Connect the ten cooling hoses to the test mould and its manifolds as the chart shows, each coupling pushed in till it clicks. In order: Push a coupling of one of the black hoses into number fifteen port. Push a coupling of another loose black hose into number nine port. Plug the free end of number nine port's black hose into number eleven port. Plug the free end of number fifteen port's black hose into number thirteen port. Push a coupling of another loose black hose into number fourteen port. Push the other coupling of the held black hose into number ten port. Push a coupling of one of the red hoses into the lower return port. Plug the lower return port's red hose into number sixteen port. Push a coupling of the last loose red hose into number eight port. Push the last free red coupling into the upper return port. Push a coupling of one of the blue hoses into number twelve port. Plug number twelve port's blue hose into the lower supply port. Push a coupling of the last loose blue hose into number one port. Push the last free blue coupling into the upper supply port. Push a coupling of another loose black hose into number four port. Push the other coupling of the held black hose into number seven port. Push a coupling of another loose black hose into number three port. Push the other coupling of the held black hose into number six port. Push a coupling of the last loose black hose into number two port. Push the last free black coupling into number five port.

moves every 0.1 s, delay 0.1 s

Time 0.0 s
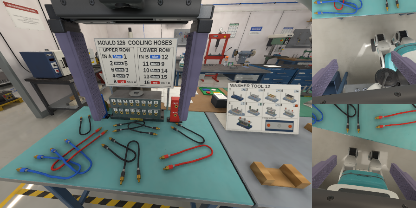C530 R499530288500600500600500500128e566497285 L427518263500600500600500500128e399486203 E500530

hold
R500497500 L500497500
R500490500e500491500 L500490500e500491500
R500482500e500482500 L500482500e500482500
R500477500e500478499 L500477500e500478500
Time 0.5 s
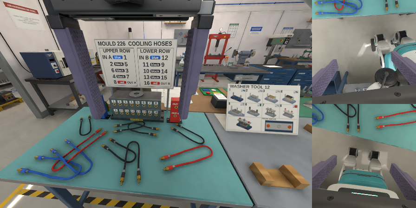C530 R499529288500600500600500500128e565497284 L427517263500600500600500500128e400486203 E500530

R500476500e499478499 L500476500e501478501
R500478500e499479499 L500478500e501479500
R500482500e501481501 L500482500e499481499
R500490500e502485502 L500490500e498485498
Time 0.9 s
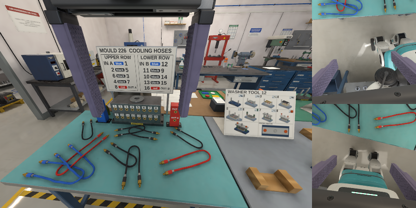C530 R499529288500600500600500500128e565497284 L427516263500600500600500500128e400486204 E500530

L500497500
R500500500
hold
hold
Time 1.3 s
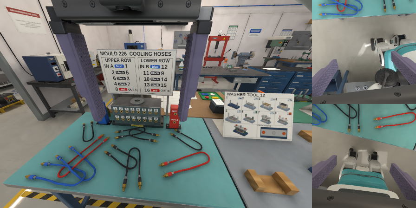C530 R499530288500600500600500500128e566497284 L427518263500600500600500500128e399486203 E500530

hold
B500500503
B501500510
B503500521
B505500533
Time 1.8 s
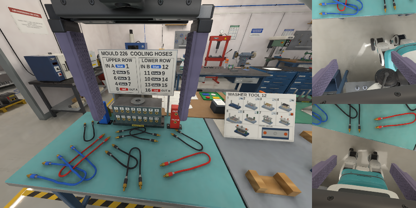C530 R499530288500600500600500500128e565497285 L427518262500600500600500500128e399486202 E500530

B506500543
R499500500 B507500552
L499500499 B508501560
B509501567
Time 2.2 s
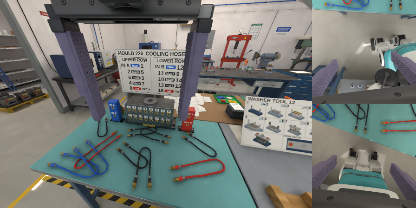C530 R499530288500600500600500500128e563497286 L427518262500600500600500500128e399486201 E500530

B510501572
B510500575
R500500500 B510500577
B510501577
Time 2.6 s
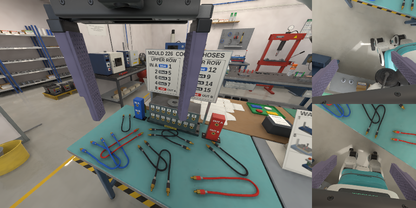C530 R499530287500600500600500500128e563497287 L427518262500600500600500500128e399486200 E500530

B510501575
B510501572
B509501567
B508501560
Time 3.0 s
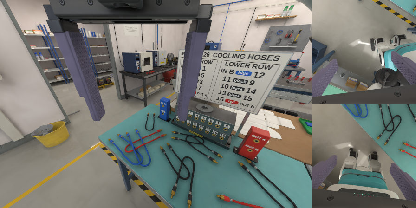C530 R499530288500600500600500500128e563497286 L427518262500600500600500500128e399486201 E500530

B507500552
B506500544
B504500534
L501500500 B503500523
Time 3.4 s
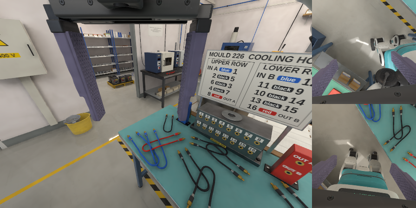C530 R499530288500600500600500500128e565497285 L427518262500600500600500500128e399486202 E500530

B501500511
R501500500 L501500501 B501500499
B501500488
B503500477
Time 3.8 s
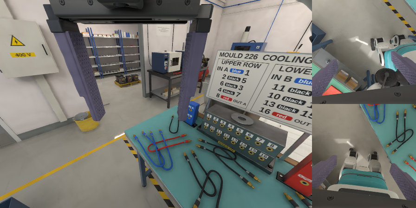C530 R499530288500600500600500500128e566497284 L427518263500600500600500500128e399486204 E500530

R501500501 B505500466
B506500455
L501500501 B507500446
R501500500 B508499438
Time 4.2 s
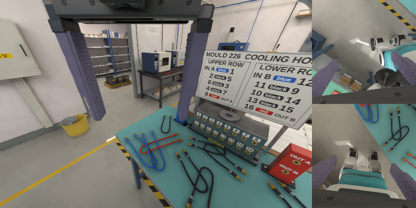C530 R499530288500600500600500500128e567497283 L427518263500600500600500500128e399486206 E500530

B509499432
R501500500 L501500501 B510499427
B511500424
B511500423
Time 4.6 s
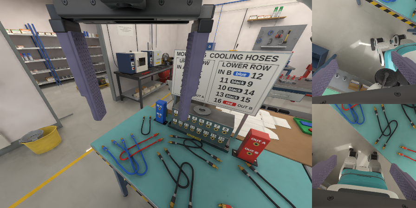C530 R499530288500600500600500500128e568497283 L427518263500600500600500500128e399486207 E500530

B510499424
B509499426
B509499430
B509499436
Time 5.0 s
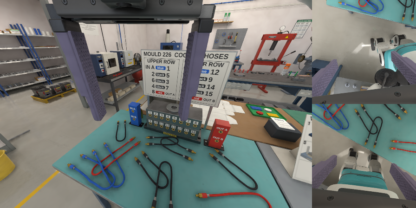C530 R499530288500600500600500500128e568497283 L427518263500600500600500500128e399486207 E500530

B508500444
B506500452
B505500462
B504500472
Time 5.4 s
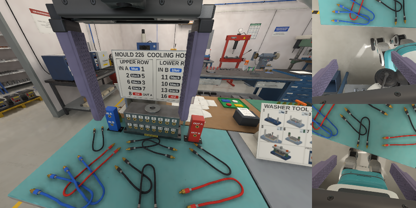C530 R499530288500600500600500500128e567497284 L427518263500600500600500500128e399486205 E500530

R499500500 L499500499 B502500484
hold
hold
hold
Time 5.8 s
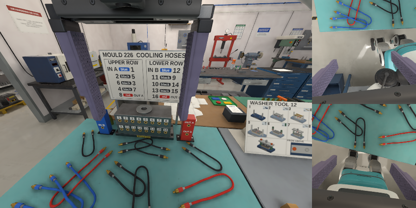C530 R499530288500600500600500500128e566497284 L427518263500600500600500500128e399486203 E500530

hold
hold
E504506
E511517
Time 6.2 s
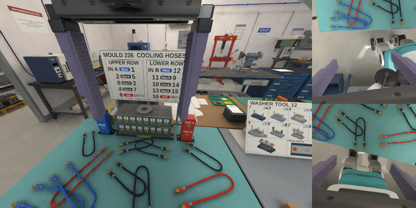C530 R499530288500600500600500499128e566497284 L427518263500600500600500500128e399486203 E500530

E515523
E512518
hold
hold
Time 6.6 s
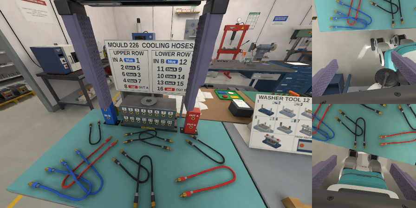C535 R502528288500600500600500494128e568495281 L429516267500600500600500495128e398484209 E503535

hold
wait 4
R499500500
R497501498499501502500
R494502497498502504500
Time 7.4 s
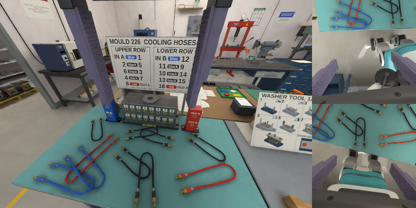C535 R502528288499600499600501493128e569495281 L429516267500600500600500494128e398484210 E503535

R491502496497504505500
R488502494496505507500e505501500
R485503492494506509500
R483502490493507510500e509503502
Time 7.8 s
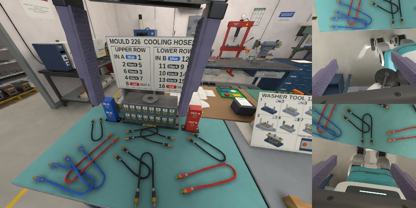C535 R497529285488599494598511486128e571497282 L429516267500600500600500494128e398484210 E503535

R480500488491509511500
R478498486489510512500e511505502
R476496484487511514500
R475493483485513514500e514507502
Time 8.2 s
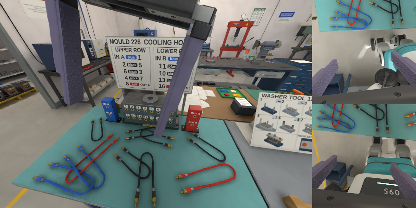C535 R487529279469593481592524468128e575499283 L429516267500600500600500494128e398484210 E503535

R474489483482515515500
R473484483480516515500e515508502
R473479484477517515500e516507501
R474474486473519515500
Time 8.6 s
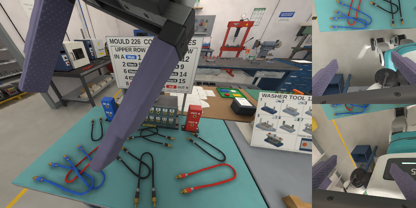C535 R475522272443575467574529439128e581502284 L429516267500600500600500494128e398484210 E503535

R476469490470520515500e518512502
R478465496468520514500
R481461502465520514500e518512501
R484458509461521514500
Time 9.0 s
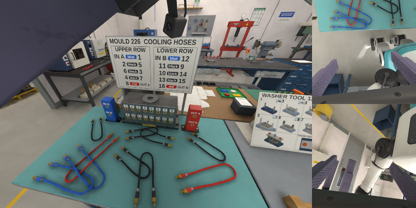C535 R466507269419542459546504412128e589506284 L429516267500600500600500494128e398484210 E503535

R489458518459521513500
R494460528457520512500e519513499
R499463538455520512500
R505468547453520513500
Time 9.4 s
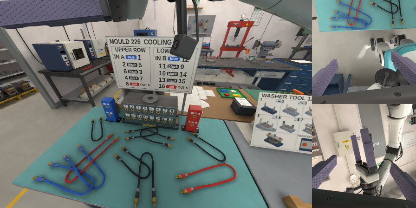C535 R462490281403502474522451416128e597512284 L429516267500600500600500494128e398484210 E503535

R512476555451520513500
R518486562451520513500
R524498567451520513500
R531511570450520514500
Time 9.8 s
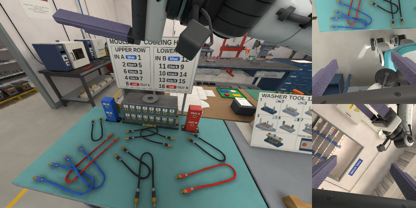C535 R470483307404477513517407467128e605519282 L429516267500600500600500494128e398484210 E503535

R537523569451521514500
R543536566452522514500e517512491
R548548561454523515500e517511490
R553558553456524515500
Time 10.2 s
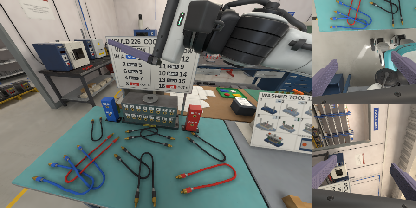C535 R488498336421484559539412528128e613525278 L429515267500600500600500494128e398484210 E503535

R560566546457526513500
R571569541461529508500
R578564533467528502500
R576557522471523498500e517505483
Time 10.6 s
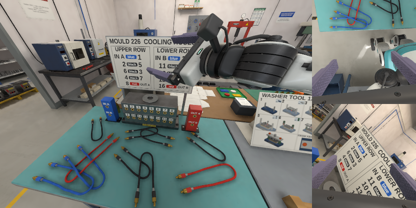C535 R519527354451518586567444549128e621529272 L429515267500600500600500494128e398484210 E503535

R571552511473519495500
R564551499474516494500e514504484
R556547489475513495500
R549543481475510496500
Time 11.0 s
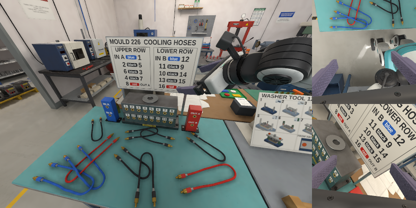C535 R547550354475554580576460551128e628532264 L429516267500600500600500494128e398484210 E503535

R543538475476507497500
R536534471477505498500
R529529468479503499500
R524523468481502499500
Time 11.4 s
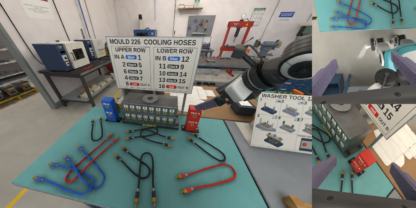C535 R563566341482579559580477556128e633534257 L429516267500600500600500494128e398484210 E503535

R520519469483501500500
R515515470484500500500
R512512473486499501500
R510508477489499501500
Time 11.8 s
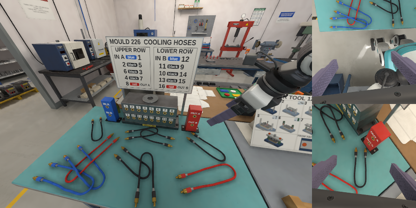C535 R571573328481590539580491560128e635535252 L429516267500600500600500494128e398484210 E503535

R507506480491499501500
R505504484492499501500
R504503488494499501500
R502502493497499500500
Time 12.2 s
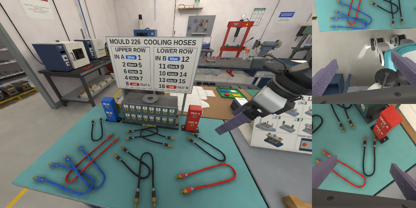C535 R573575321479594528579500562128e636536250 L429516267500600500600500494128e398484210 E503535

hold
hold
hold
R500500500
E504512
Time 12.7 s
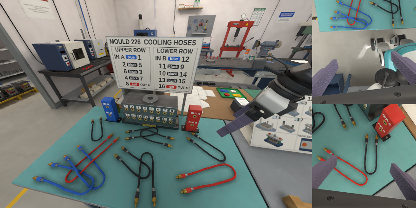C535 R573575320479594527579500562128e636536250 L429516267500600500600500494128e398484210 E503535

E513534
E523557
E526565
E521551
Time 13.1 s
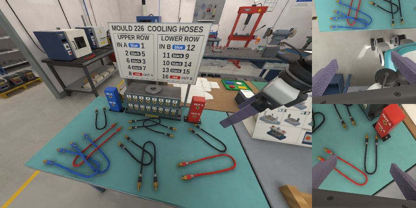C544 R579572317481594528582500557128e637533243 L432513273500600500599500488128e397481217 E507544

hold
hold
hold
hold
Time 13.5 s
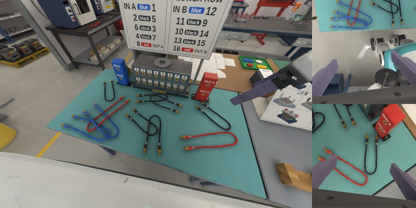C552 R583569314482594529585500552128e638530237 L434510278500600500598500483128e396478225 E510552

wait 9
L501501501500499498500
L502503503500497496500
L504505506501495494500
L506506508501493491500
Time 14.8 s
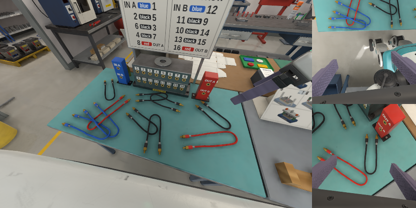C552 R584569314482594529585500552128e638530237 L435511279504600500599496486128e395480225 E510552

L508506510501491488500
L510507512500489485500
L512508514500487483500
L514507517499485480500
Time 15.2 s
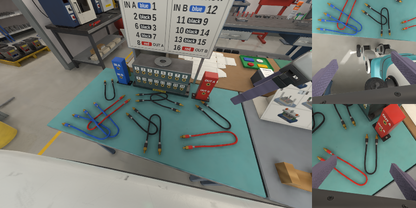C552 R584569314482594529585500552128e638530237 L439514284523597503597477500128e389485225 E510552

L517505519497483477500
L519503521494481475500
L520501523492480473500
L521498526489479471500
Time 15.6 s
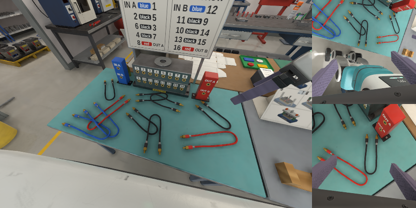C552 R584569314482594529585500552128e638530236 L447516293555584507579446528128e381495227 E510552

L522495528485479469500
L522492530481479467500e482531511
L521489532477479465500e482535514
L520488535473480464500e484536517
